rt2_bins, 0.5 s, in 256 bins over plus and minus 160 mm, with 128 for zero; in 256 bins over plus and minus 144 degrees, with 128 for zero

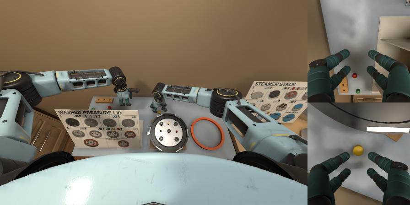R 460 -33 46, 0 0 -100, -49 87 0, 33, tips 18 -25 131, 19 25 131, -19 25 131, -19 -25 131. L 459 171 156, 0 0 -100, -100 3 0, 34, tips 18 25 131, 19 -25 131, -19 -25 131, -19 25 131. Base. Head 0 60. Camera 121 1 730, 49 0 -87, 0 -100 0

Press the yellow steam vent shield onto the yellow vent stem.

0 128 128 111 128 128 127 211 128 133 128 128 122 127 128 124 128 128 132 128 128 128 128 128 128 128 178 128 128 128 128 128 128 128 128 128 128 128 128 128 128 128 128 128
